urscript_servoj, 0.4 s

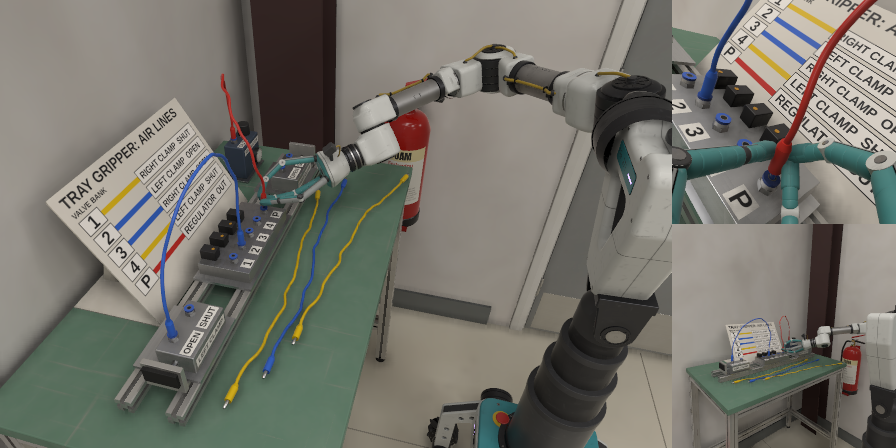R joints 81 56 -89 104 -152 14 -33, 722 -82 103, 77 57 -28, 59 -81 -4, 5, tips 0 -12 198, 6 5 197, -1 7 196. Torso joints 312. Camera 331 738 740, 21 -76 -62, -96 -27 1
servoj([1.4052, 0.9847, -1.5571, 1.8097, -2.6515, 0.2408, -0.5802])
rq_move(247)
set_thumb([0.000, -0.012, 0.198])
set_index([0.006, 0.005, 0.197])
set_middle([-0.001, 0.007, 0.196])
set_torso([0.312])

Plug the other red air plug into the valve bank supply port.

servoj([1.3269, 0.9898, -1.4786, 1.8137, -2.7181, 0.2380, -0.5623])
rq_move(199)
set_thumb([0.000, 0.018, 0.185])
set_index([-0.027, -0.015, 0.178])
set_middle([0.024, -0.016, 0.179])
